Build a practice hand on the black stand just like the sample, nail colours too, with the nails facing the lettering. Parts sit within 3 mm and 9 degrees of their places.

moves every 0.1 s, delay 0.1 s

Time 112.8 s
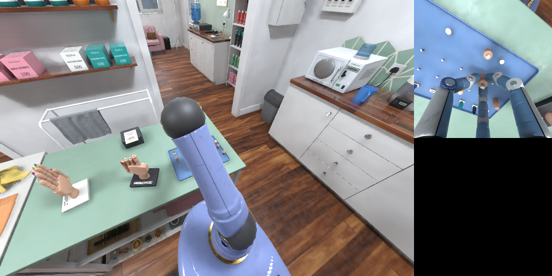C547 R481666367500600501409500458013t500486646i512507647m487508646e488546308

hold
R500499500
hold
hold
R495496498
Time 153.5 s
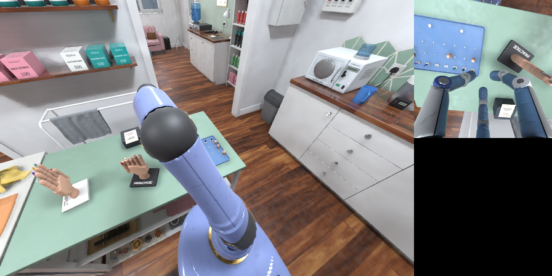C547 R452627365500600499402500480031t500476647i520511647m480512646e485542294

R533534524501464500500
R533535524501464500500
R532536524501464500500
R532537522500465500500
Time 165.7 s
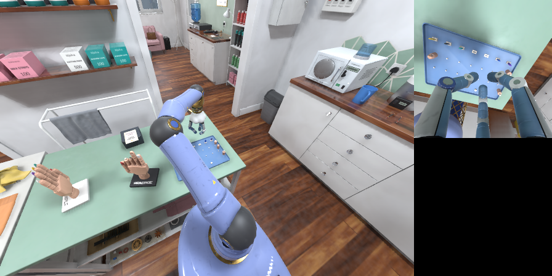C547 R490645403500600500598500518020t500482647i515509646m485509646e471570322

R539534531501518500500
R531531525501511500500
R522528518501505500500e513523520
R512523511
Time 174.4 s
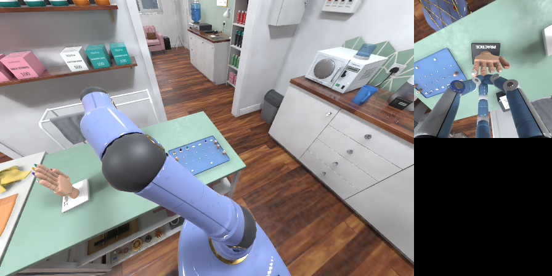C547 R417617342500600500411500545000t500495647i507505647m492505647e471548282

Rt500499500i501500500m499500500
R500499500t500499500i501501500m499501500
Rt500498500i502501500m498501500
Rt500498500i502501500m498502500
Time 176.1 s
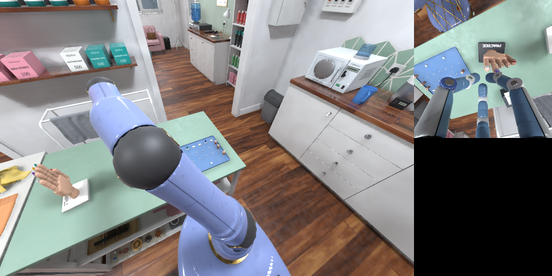C547 R431610344499600500411499546021t500481646i516509647m484509646e482541280

R559516520500503499500
R559522525500503499500
R558524526500503499500
R558526527500504499500
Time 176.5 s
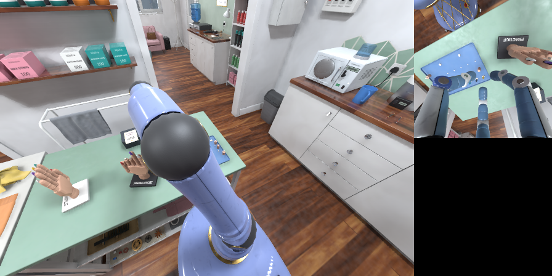C547 R452617352500600500413500549031t500477646i520512647m480512647e490537281

R557527528500504500500e502501514
R557527529500504500500
R556527529501504499500
R557529528501504499500
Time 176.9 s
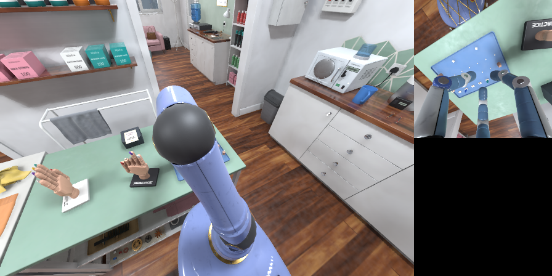C547 R479630365499600499416500554031t500477646i521512647m480512647e492538290

R556530527501504499500
R555529526501504500500e496513533
R555530525501504500500
R554530523500503499500
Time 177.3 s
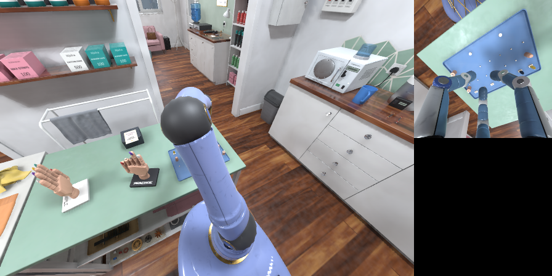C547 R502643376499600500419500559031t500477646i521512647m480512647e491543304

R554531523500503499500
R548531520
R541531517
R531529512501501500500e508518527
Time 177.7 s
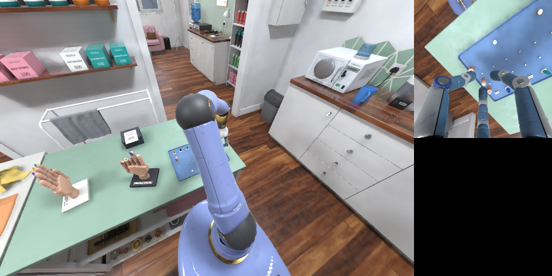C547 R520654383500600499421501561031t500477646i521512647m480512647e494549317

R521526508e505515520
R511520504e502510513
R504513501
R501507500
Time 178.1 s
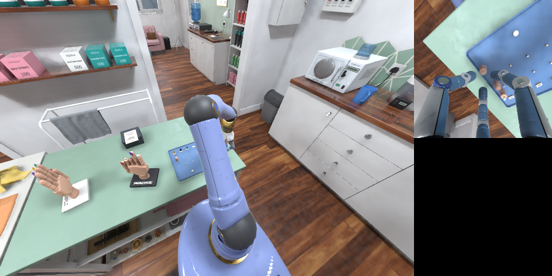C547 R528665386500600499421500562031t500477646i521512647m480512647e497556327

hold
hold
hold
R499505500
R498510500501500500500
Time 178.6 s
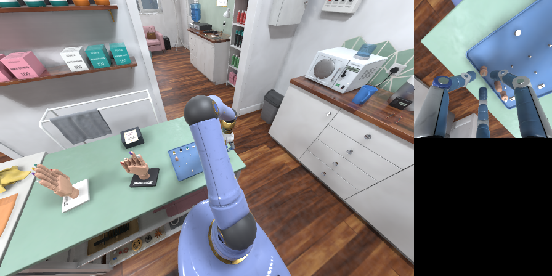C547 R528665386500600500421500562031t500477646i521512647m480512647e497556327

R498516500
R500519500
R500516500
R500511500
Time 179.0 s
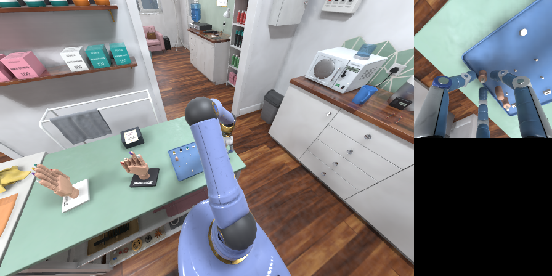C547 R528672386500600500421500562031t500477646i521512647m480512647e497559330

R500505499
hold
R500500500
Rt500502500i497498500m502499500
Rt500504500i495497500m504497500
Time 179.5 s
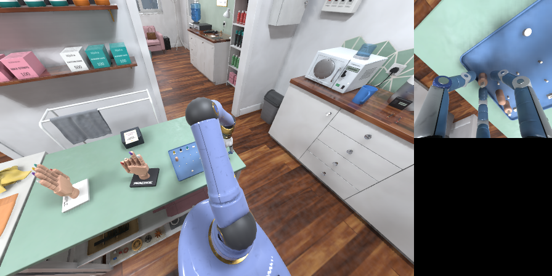C547 R528674386500600500421500562031t500477646i520512647m480512647e497560331

Rt500504500
Rt500504501i495497500m504497500
Rt500504501i495497500m505498500
Rt500505500i495497500m505498500
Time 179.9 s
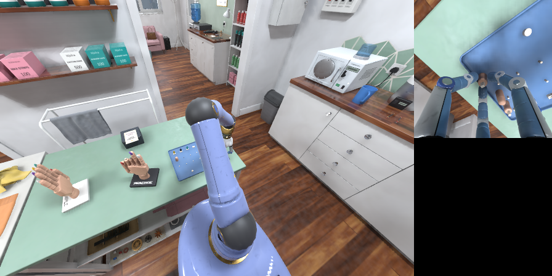C547 R528674386500600500421500562018t500483647i514508647m485508647e497560331

Rt500506500i495497500m505498500
Rt500502499i497498499m502499499
Rt500505497i493496496m506496496
Rt500508495i489494493m511493493
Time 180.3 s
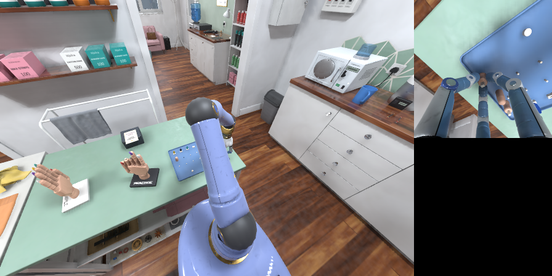C547 R528674386500600500421500562014t500485647i512507648m486508647e497560331

R500499500t500507497i492495495m508495496
R500494500m508496496
R500489501
R500482501
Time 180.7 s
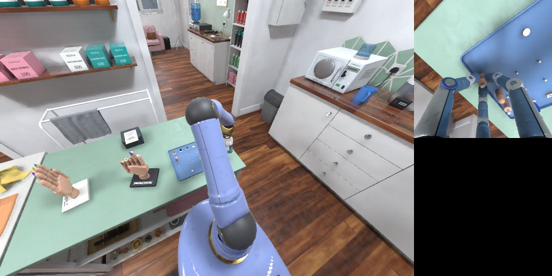C547 R528673386500600500421499562013t500485647i512507647m487508647e497559330

R500478500
R500480500
R500486500
R500493500e496499497
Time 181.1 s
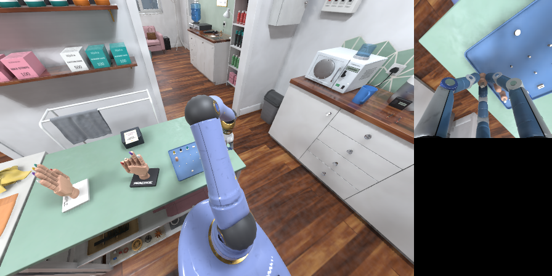C547 R528665386500600501421499562013t500485647i512507647m487508647e497555326

Re496502499
hold
hold
R496497497
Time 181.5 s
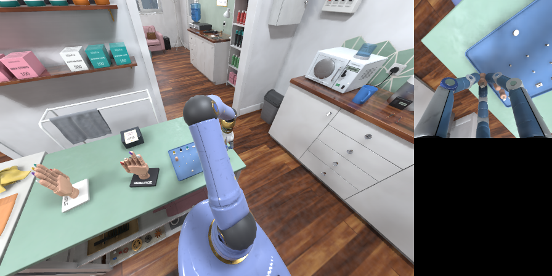C547 R528664386500600500421500562013t500485647i512507647m487508647e496555326

R490494494
R481489489
R474484485
R464478481499501499500
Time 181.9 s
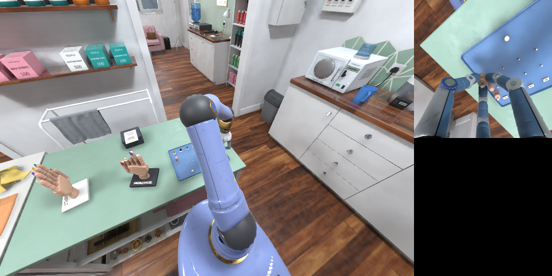C547 R522661383500600501421499562013t500485647i512507647m487508647e495553322

R456474477499502500500
R450471474500502500500t500508496i490495495m509494495e487481458
R448469474500503500500i489495494m510493494
R447469473499504500500t500509496i489494494m511493494
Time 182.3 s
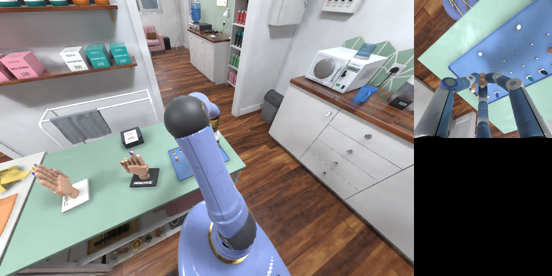C547 R504650373500600501423499564013t500485647i512507647m487508647e490545307

R448470473499504500500
R448470473499504500500
R446470472499505500500e502492468
R446471470499505501500e502494471
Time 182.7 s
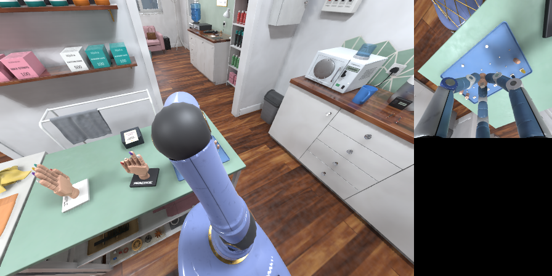C547 R482637362501600501427500568013t500485647i511507647m487507646e490539290

R447471471499504501500
R447470471499504500500
R447470473499504500500
R446470473499504501500
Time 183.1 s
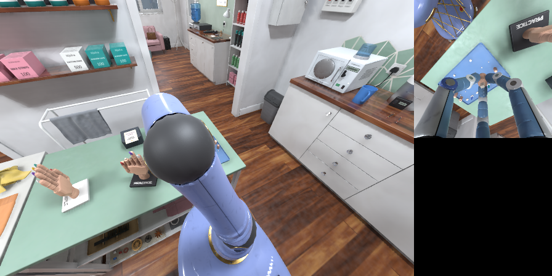C547 R460625350501600501431500573013t500485647i511507647m487507646e492536280

R446471473499504501500e486505486
R444473473500505500500
R443476476500505500500
R446479484499504501500
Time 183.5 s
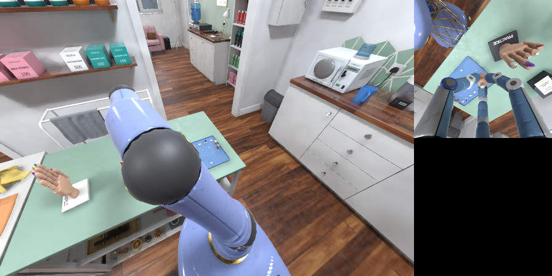C547 R438613339501600501436500577013t500485647i511507647m487507646e487538274

R450482493499503501500
R456489504
R464499514499501501500
R472513519499501501500
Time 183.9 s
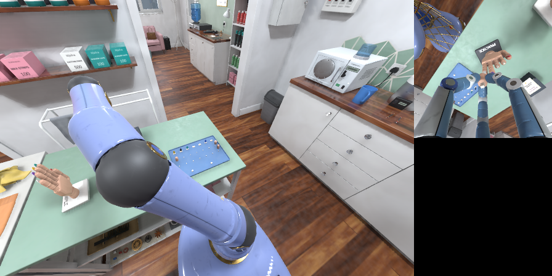C547 R417607338501600500439500580013t500485647i511507647m487507646e471548278

R479524518500501501500
R486531512e483516506
R493532507m512494494
R498526503
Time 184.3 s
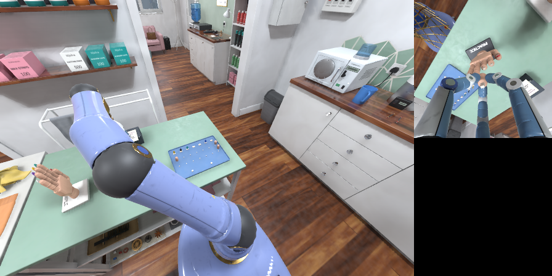C547 R410618343501600500440501580013t500486647i511507647m487507646e463555281

R500517501
R501510501
R501507500
hold
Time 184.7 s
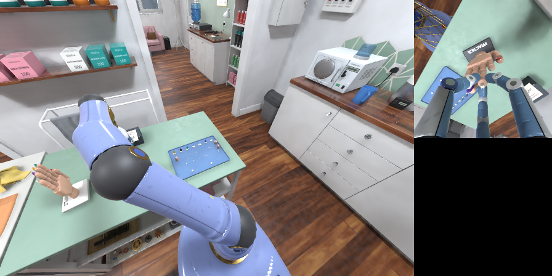C547 R410624343500600500440500580013t500486647i511507647m487507646e463555281

hold
R500500500
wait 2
R499501500499499499500
R499503500499498498500
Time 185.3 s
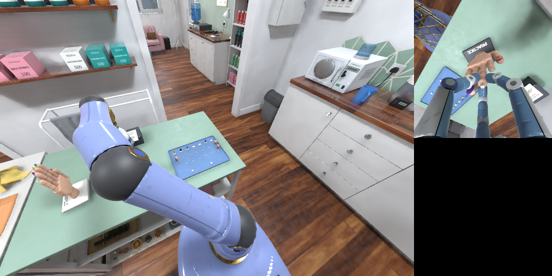C547 R410624343500600500440500580013t500486647i511507647m487507646e463555281

R499504500499498498500
R500503500
R501503500
R500504500
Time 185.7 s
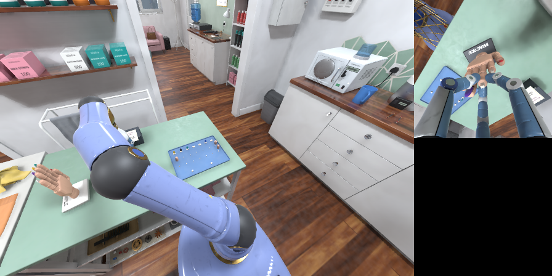C547 R410626343502600499438502579013t500486647i511507647m487507646e461557282

R500505500
R500505501
hold
R500501500
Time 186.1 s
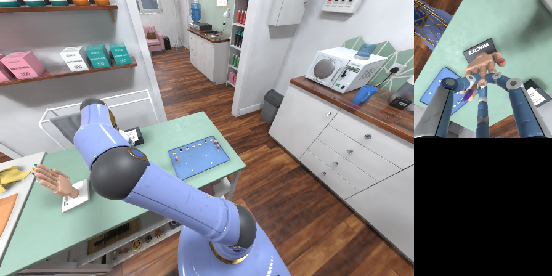C547 R410628343502600499438502579013t500486647i511507647m487507646e461557282

hold
R500500500
Rt499506497i492495496m509496495
Rt500502499i497498499m503499499
Rt500499500i501500500m499500500
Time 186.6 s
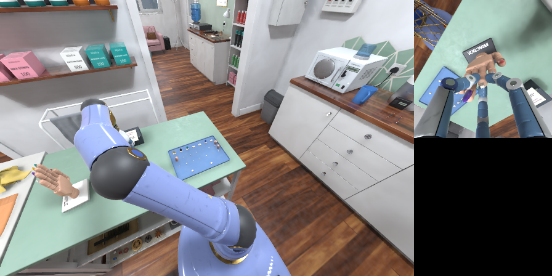C547 R410628343502600499438502579014t500485647i512507647m486508647e461557282

Rt500499500i501501500m499501500
Rt500498500i502501500m499501500
Rt500498500i502501500m498501500
Rt500495500i505503500m496502500
Rt500496500m497502500
hold
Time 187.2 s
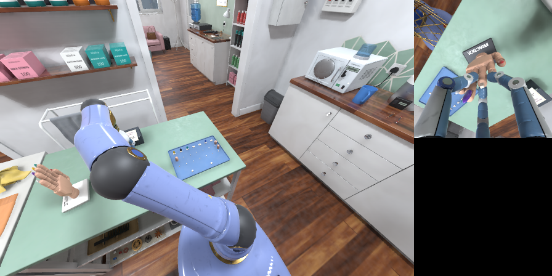C547 R410628343502600499438502579023t500480647i516509647m483510647e461557282

hold
R500499500
R500494500
R501486500
R501474500
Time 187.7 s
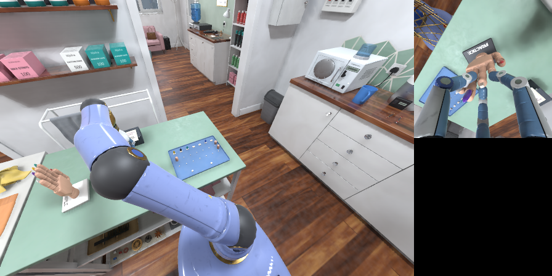C547 R410626343502600499438502579026t500479647i518510647m482511647e462557282

R502466501500502500500
R505465503500508500500
R510470507500514500500e504497503
R517485512500521499500
